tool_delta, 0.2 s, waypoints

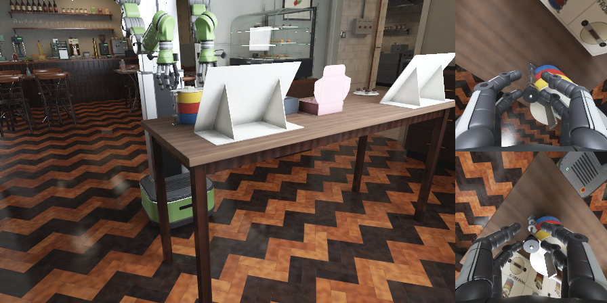R -258 169 1300, 0 100 -1, 28 1 96, 31, tips 18 -24 147, 18 23 147, -18 24 147, -18 -24 147. L -88 170 1367, 1 100 0, -39 1 -92, 30, tips 18 23 146, 18 -23 147, -18 -23 147, -18 24 147. Base. Camera 1160, -1 34 94, 100 2 0

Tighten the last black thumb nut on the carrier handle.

R499496500500500468503t500499500i500502500m500503500r500498500 L498494500499500464503t500502500i500499500m500498500r500502500 B500500500
